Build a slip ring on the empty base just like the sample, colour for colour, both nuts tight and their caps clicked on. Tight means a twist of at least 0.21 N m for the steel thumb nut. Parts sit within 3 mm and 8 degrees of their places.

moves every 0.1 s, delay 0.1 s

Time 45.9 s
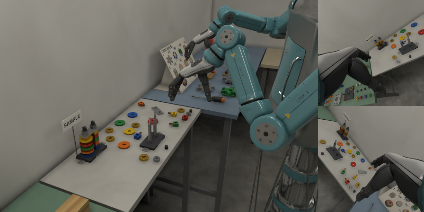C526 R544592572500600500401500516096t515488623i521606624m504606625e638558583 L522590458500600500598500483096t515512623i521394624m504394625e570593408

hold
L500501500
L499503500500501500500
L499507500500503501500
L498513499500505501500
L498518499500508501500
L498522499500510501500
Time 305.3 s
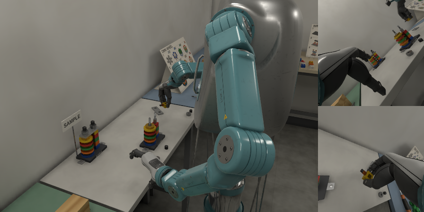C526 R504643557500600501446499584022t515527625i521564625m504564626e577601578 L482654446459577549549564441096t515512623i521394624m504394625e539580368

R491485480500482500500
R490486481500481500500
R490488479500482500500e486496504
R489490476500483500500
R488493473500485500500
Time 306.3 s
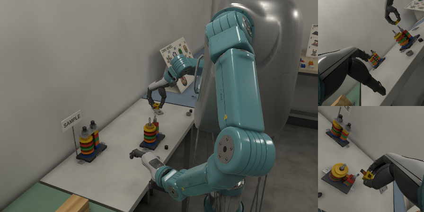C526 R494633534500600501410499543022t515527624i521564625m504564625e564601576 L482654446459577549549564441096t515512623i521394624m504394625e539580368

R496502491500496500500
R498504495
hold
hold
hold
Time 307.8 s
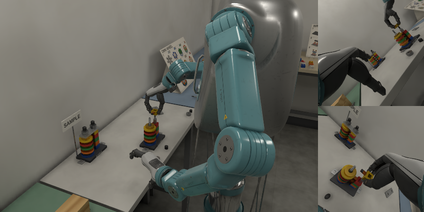C526 R491638528500600499407500538022t515527624i521564625m504564625e563602574 L482654446459577549549564441096t515512623i521394624m504394625e539580368

R500507501
R501507500
R501506500
R500505500
R500505500
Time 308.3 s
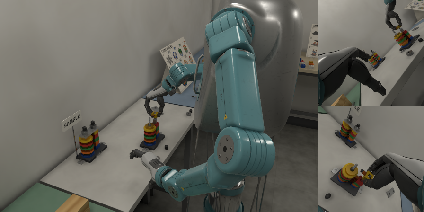C526 R491641528500600499407500538022t515527624i521564625m504564625e564602573 L482654446459577549549564441096t515512623i521394624m504394625e539580368

R500505500
R501505500
R501506500
R500507500
R500506500
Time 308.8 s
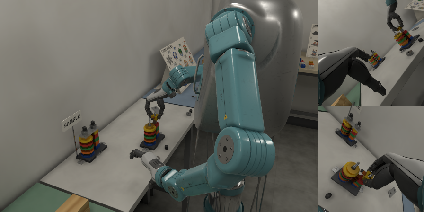C526 R491644528499600499407500538022t515527624i521564625m504564625e565602573 L482654446459577549549564441096t515512623i521394624m504394625e539580368

R500506499
R500506499
R500506500
R500506500
R500506500
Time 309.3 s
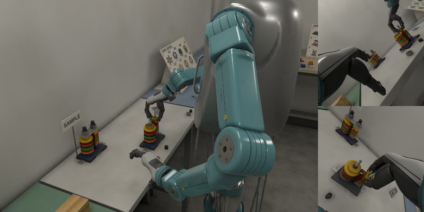C526 R491648528500600499407500538022t515527624i521564625m504564625e565603573 L482654446459577549549564441096t515512623i521394624m504394625e539580368

R501506499
R501505499
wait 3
Rt500505499i500496499m500497499
Rt500499500i500499500m500499500
Ri500501500m500501500
Rt500498500i500502500m500502500
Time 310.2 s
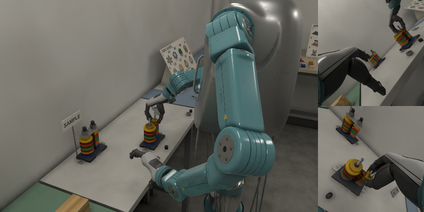C526 R491650528499600499407500538024t514526624i521565626m504565626e566603572 L482654446459577549549564441096t515512623i521394624m504394625e539580368

Rt500498500i500502500m500502500
Rt500497500i500502500m500503500
Rt500495500i500507499m500507499
Rt501496500i500505499m500505499
Rt501498500
Rm501501500
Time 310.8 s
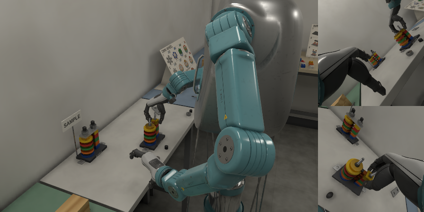C526 R492650528500600499407500538035t514522624i521572625m503572625e566603572 L482654446459577549549564441096t515512623i521394624m504394625e539580368

hold
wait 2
R500495500
R501489500
R500480500
R500473501500501499500e492496504
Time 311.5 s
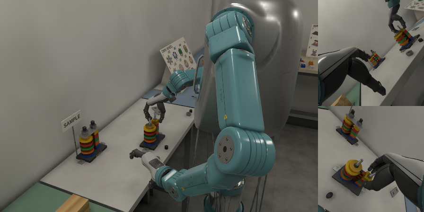C526 R492648528499600499407500538036t515521624i521572625m504573625e566603572 L482654446459577549549564441096t515512623i521394624m504394625e539580368

R500467504500503499500
R500467508500506500500
R500478512500511500500
R499491517500516499500
R500499520501519499500
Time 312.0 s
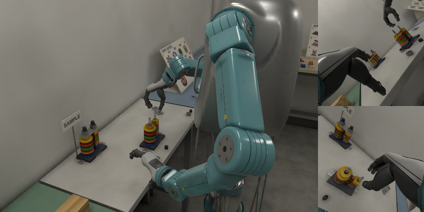C526 R492634530500600499410500544036t515521624i521572625m504573625e562602573 L482654446459577549549564441096t515512623i521394624m504394625e539580368

R501501521501520500500
R501502521501519500500
R501502521501519499500e498501497
R501503521500519499500
R501503522500519500500
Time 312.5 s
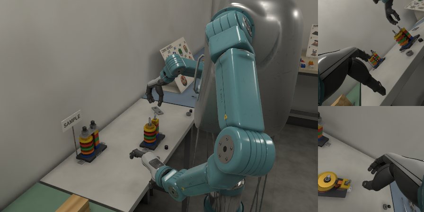C526 R492633542501600499432501573036t515521624i521572625m504573625e562603570 L482654446459577549549564441096t515512623i521394624m504394625e539580368

R501505521501519500500
R501506521501519500500t500499500
R501507521500519500500
R501507521500519500500i500501500m500501500
R500507521501519500500e499505486
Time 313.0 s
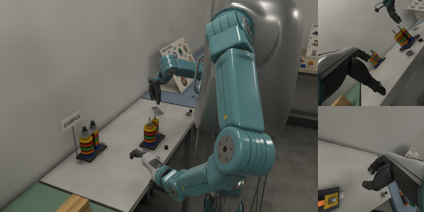C526 R492636553500600499462501592037t515521624i521572625m504573625e563604567 L482654446459577549549564441096t515512623i521394624m504394625e539580368

R499507521501519500500t500499500e500507478
R500508520500519500500e500507477
R501508520500519500500t500499500i500501500m500501500e498504481
R502508521501519500500e496503483
R502508521501519500500t500499500e494502484
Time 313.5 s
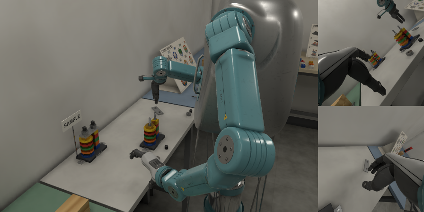C526 R492640564500600499496501600039t515520624i521573625m504574625e562607558 L482654446459577549549564441096t515512623i521394624m504394625e539580368

R502508520501519500500
R502509520501519500500t500499500i500501500m500501500e491499491
R502509521501519500500
R503508521500518500500t500499500e489497493
R502507520500518500500
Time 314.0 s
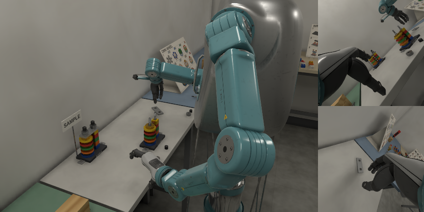C526 R494645575500600499530500595041t515519624i522575625m504575625e558607552 L482654446459577549549564441096t515512623i521394624m504394625e539580368

R501507520500519500500t500499500i500501500m500501500
R502508521501519500500
R502507522501519500500t500499500
R503507521501519500500
R503508521500519500500
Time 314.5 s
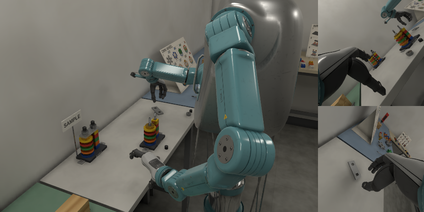C526 R495649586500600499561500580043t515518624i522576625m504576625e550604552 L482654446459577549549564441096t515512623i521394624m504394625e539580368

R502511520500518500500
R501513518500518500500
R499517515501516500500
R498520512501514500500
R497522509500511500500
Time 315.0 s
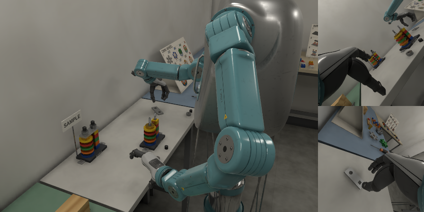C526 R496655596501600499583500555043t515518624i522576625m504576625e541599556 L482654446459577549549564441096t515512623i521394624m504394625e539580368

R497521507500508500500
R498517505501505500500
R498511503501503500500
R499505502500502500500
hold
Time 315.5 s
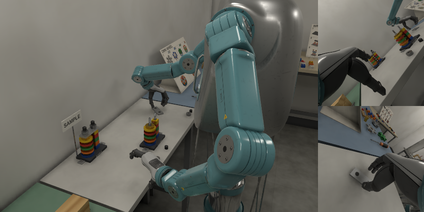C526 R494665599501600500590499544043t515518624i522576625m504576625e532591560 L482654446459577549549564441096t515512623i521394624m504394625e539580368

R500500500
hold
hold
R500502500
R500505500
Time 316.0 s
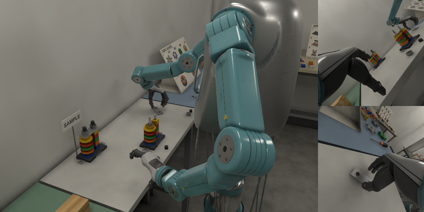C526 R494665599501600500590499543043t515518624i522576625m504576625e532591560 L482654446459577549549564441096t515512623i521394624m504394625e539580368

R501506501
R501506502500500501500
R501506502
R501506501
R500506501501500500500
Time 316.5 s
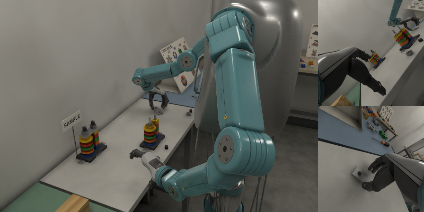C526 R495668600500600500590500543043t515518624i522576625m504576625e531590561 L482654446459577549549564441096t515512623i521394624m504394625e539580368

R500506500
R500506500
R500505500
R500504500
R500503500
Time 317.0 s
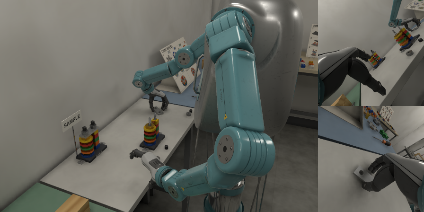C526 R495671600500600501590500543043t515518624i522576625m504576625e528587562 L482654446459577549549564441096t515512623i521394624m504394625e539580368

R500502500
R500500500t501499500
hold
hold
hold
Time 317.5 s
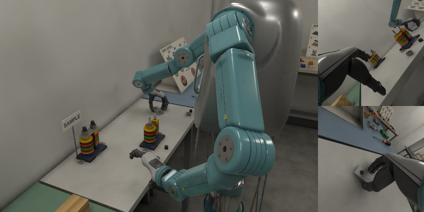C526 R495671600500600501590500543044t515517624i522576625m504576625e527586563 L482654446459577549549564441096t515512623i521394624m504394625e539580368

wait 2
Rt500504500i500496500m500496500
hold
Rt500504500i500496500m500496500
Rt500504500i500496500m500496500
Ri500496500m500496500
Rt500504500i500496500m500496500
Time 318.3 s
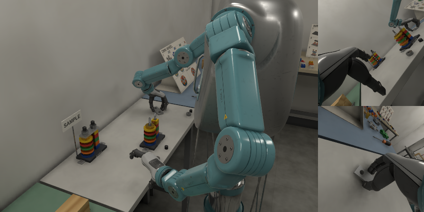C526 R494671600500600501590500543035t515521624i522571625m504571625e527586563 L482654446459577549549564441096t515512623i521394624m504394625e539580368

Rt500504500i500496500m500496500
Rt500504500i500496500m500496500
Rt500501500i499500500m499500500
Rt500505499i499498499m500500499
Rt500506498
Rt500507499i500496500m500498500
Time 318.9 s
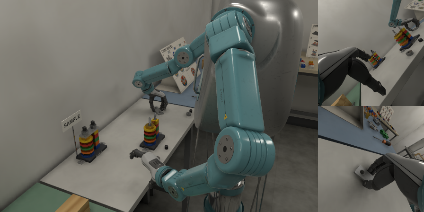C526 R494671600500600500590500543029t515524624i521567625m504568625e527586563 L482654446459577549549564441096t515512623i521394624m504394625e539580368

R500501500i500496500m500497500
hold
hold
hold
R500500500
R500500499
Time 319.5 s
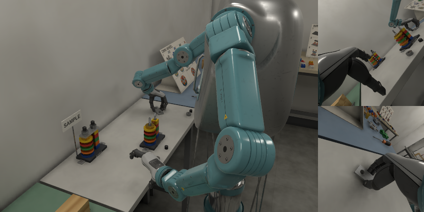C526 R494671600500600501590500543028t515524624i521567626m504568625e527585563 L482654446459577549549564441096t515512623i521394624m504394625e539580368

hold
hold
R500500500
R501500501
R501498501
R501497500
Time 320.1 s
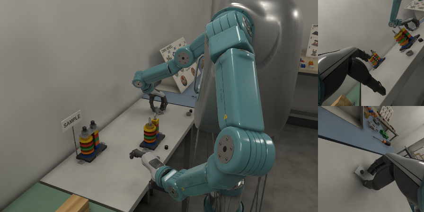C526 R495671600500600500590500543029t515524624i521567626m504567625e528586563 L482654446459577549549564441096t515512623i521394624m504394625e539580368

R500497500
R500497500t501506499i500496499m500497499
R500497500t501505499i500496499
hold
R500497500t500502500m500498500
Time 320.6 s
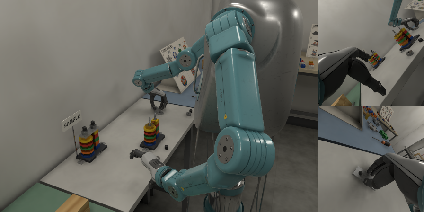C526 R495669600500600500590500543019t515530623i521563625m504565625e530589561 L482654446459577549549564441096t515512623i521394624m504394625e539580368

R500500500i500499500
Rt500502500i500499500
Ri500498500m500498500
Rt500502500i500498500
Ri500498500
Rt499497501i500502501m500500501
Rt499501501i500498501m500496501
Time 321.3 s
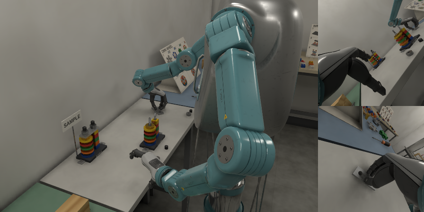C526 R495669600500600501590500543013t516533623i521560625m504561625e530589561 L482654446459577549549564441096t515512623i521394624m504394625e539580368

Rt499502501i500497501
Rt500504500i500495500m500495500
Rt500498500i500504500m500504500
R500498500t500492500i500509499m500509500
R500495500t500497500i500503500m500503500
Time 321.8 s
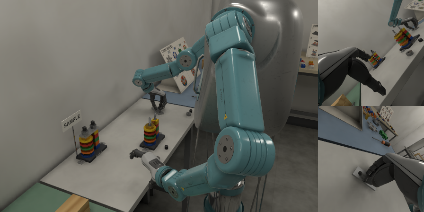C526 R495669600500600501590500543011t515534624i521560626m504559626e530589561 L482654446459577549549564441096t515512623i521394624m504394625e539580368

R500493499t500495500i500505500m500505500
R501493499t500492500i500507500m500508500
Rt500492500
Rt500495500
hold
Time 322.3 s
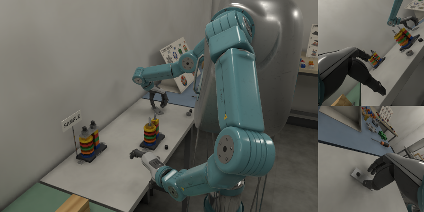C526 R495666600500600501590500543033t515523624i521570625m504571626e532591560 L482654446459577549549564441096t515512623i521394624m504394625e539580368

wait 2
Rt500499500i500502500m500499499
Rt500492501i499510502m500491495
Rt500480502i497522502m501480479
Rt500472500i495528499m502474461
Rt501474497i496523496m501485461
hold
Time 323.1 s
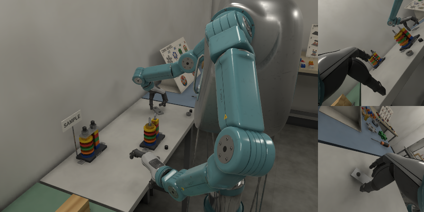C526 R495666600500600501590500543053t515503626i518593627m505550603e532591560 L482654446459577549549564441096t515512623i521394624m504394625e539580368

Ri499505498m501498491
Rm500498494
Rm500499495
hold
hold
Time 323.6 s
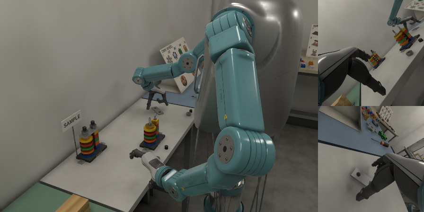C526 R495666600500600501590500543070t516488623i516603625m506543575e532591560 L482654446459577549549564441096t515512623i521394624m504394625e539580368

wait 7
Rt500507502i500497501
R500500500500499500500t500508502
R500501500t500510503i500494502m500500497
R500502499500499500500t499505500i499497500m501500500
R499502499t499508499i499493499m500500501
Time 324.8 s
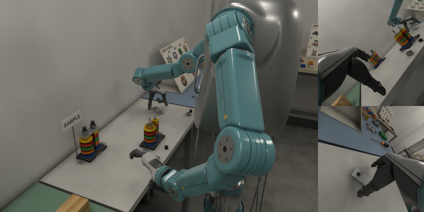C526 R495667600500600501590500544060t516496625i516598626m506544573e533591560 L482654446459577549549564441096t515512623i521394624m504394625e539580368

R499502499499499500500t500507497i500492496
Rt500508493i500491492
R500501500500499501500t500510487i500489485
Rt501511484i501489485
R500501499t501509489i501496493
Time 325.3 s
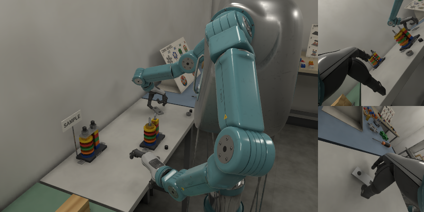C526 R495668600499600500589501545036t515511615i515581614m506544574e532592560 L482654446459577549549564441096t515512623i521394624m504394625e539580368

Rt499503497i500499499m500500499
Rt499500498i500500498m501500500
Rt500502498i500500499
Rt501505498i500498500m500500499
Rt500501499i500499499m499500500
Rt500501500i500500499
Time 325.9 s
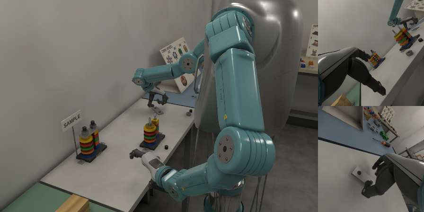C526 R494668599499600500589501545028t516518606i516578609m507544574e533592560 L482654446459577549549564441096t515512623i521394624m504394625e539580368

R500501500t500502500i500498499m500500498
R500502500t500499500i500499500m500500501
R500503500e499503498 Le500501498
R500503500
R500504499e500506498 Le501502498
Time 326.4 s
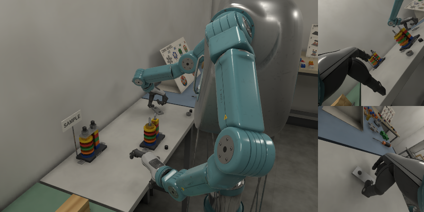C526 R494669600499600500589501545026t516519606i516576608m506544574e532592560 L482654446459577549549564441096t515512623i521394624m504394625e539580368

R500504500e500506499
R500505500e500507499
R500504500e499506499
R500505500e499506499 Le500501497
R500505500e499506499
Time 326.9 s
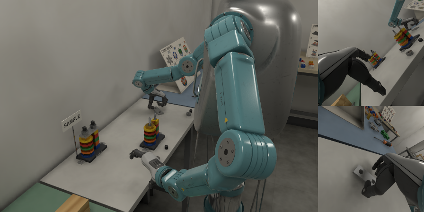C526 R494671599499600500589501545027t516518606i516576608m506544575e532595559 L482654446459577549549564441096t515512623i521394624m504394625e539581367

R500505500e499506499
R500504500e500505499
R500503500e500505499
R500503500
Re499503499
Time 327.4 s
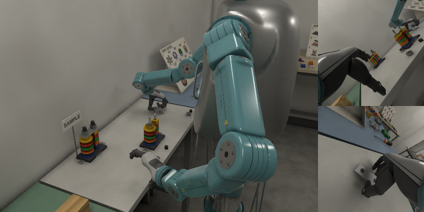C526 R494673599499600500589501545027t516518606i516576608m506544575e532598558 L482654446459577549549564441096t515512623i521394624m504394625e539582366

R500501500
R500501500
hold
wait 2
R500501500
R500503500
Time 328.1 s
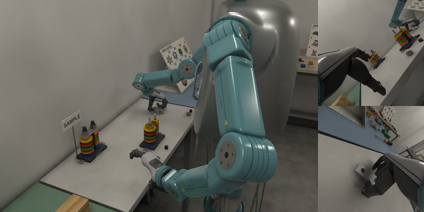C526 R494674599499600500589501545027t516518606i516576608m506544575e532598558 L482654446459577549549564441096t515512623i521394624m504394625e539582366

R500504500
R500504500
R500504500
hold
R500502501
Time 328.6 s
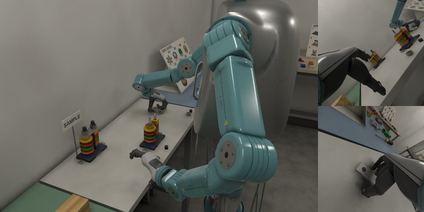C526 R494675599499600500589501545027t516518606i516576608m506544575e531597559 L482654446459577549549564441096t515512623i521394624m504394625e539582366

hold
R500501500
hold
R500502499
hold
R500500500
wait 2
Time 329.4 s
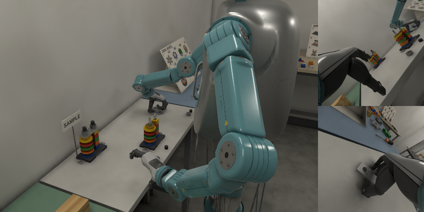C526 R494676600499600500589500545027t516518606i516576607m506544575e531597559 L482654446459577549549564441096t515512623i521394624m504394625e539582366

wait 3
Rt500503500i500497500
Rt501504500i501495500
Rt501504500
Rt501503500i501495500
Ri500495500
Ri500495500
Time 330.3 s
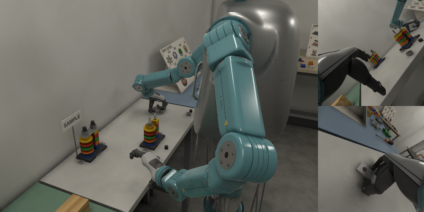C526 R494676600499600500589501545020t517522606i517570607m506544575e531597559 L482654446459577549549564441096t515512623i521394624m504394625e539582366

Rt499496500i500498500
Rt500501499m500500499
R500501500t500504499i500498499m500500497
Ri500497499
R500501500m500500497
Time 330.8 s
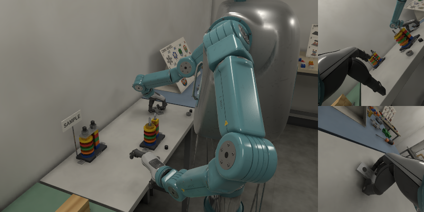C526 R494676600499600500589501545017t517523606i517567607m506544573e531597559 L482654446459577549549564441096t515512623i521394624m504394625e539582366

Ri500496499m500500497
Rt500503499m500500497
Rm500500497
R500502500t500502499m501500497
hold
R501501500i501496499m500500497
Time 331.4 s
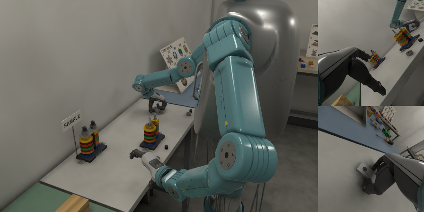C526 R494676599499600500589501545016t517525606i517568607m506544568e530597559 L482654446459577549549564441096t515512623i521394624m504394625e539582366

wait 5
Rt500503499i501494499m500501499
Rt500504499i501493498
Rm500501499
Rt500504498
Rm500500499
hold
hold
R500500500
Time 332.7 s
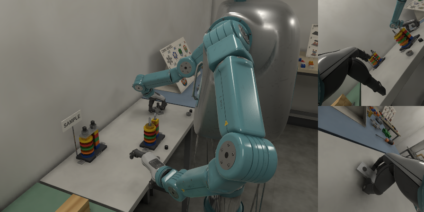C526 R494676599499600500589501545017t517525607i518567608m506545563e531597559 L482654446459577549549564441096t515512623i521394624m504394625e539582366

R500501500
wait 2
R500500500
R500499500
R500498500
R500496500
R499496500
